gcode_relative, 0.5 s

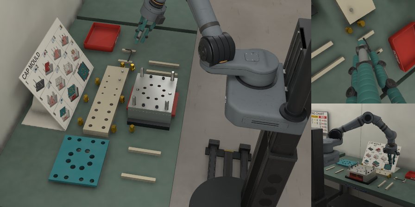R 556 -347 173, 36 5 -93, 90 25 36, 25. Base. Camera 275 1214 1304, 9 -71 -70, -99 -16 4

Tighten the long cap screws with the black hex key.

G91 G1 X28.3 Y-54.3 Z-50.0 A4.6 B-6.4 C-12.3 S25.1
